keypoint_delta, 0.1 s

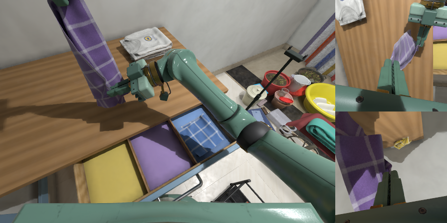R -163 305 267, -93 33 -16, 19 4 -98, 2. L -191 89 300, 0 94 33, 11 33 -94, 2. Base. Head 0 57. Camera 1274, 0 84 54, 100 0 0

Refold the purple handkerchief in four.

R509491505506512497505512506 L497498498502499502497503493 B500500500
